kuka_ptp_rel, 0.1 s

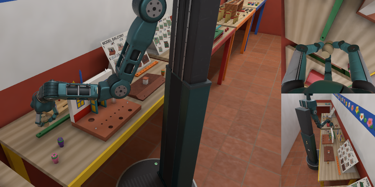R joints 2 17 86 -45 -72 -121, 541 -123 106, 14 -21 -97, -50 83 -25, 27, tips 0 -22 152, 19 11 152, -18 11 152. Torso joints 730. Base. Camera 424 821 774, -30 -79 -53, -94 35 0

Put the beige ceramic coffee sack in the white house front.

PTP_REL {A1 -1.50, A2 -1.82, A3 2.84, A4 -1.19, A5 -3.09, A6 1.19}
GRIP(12.4)
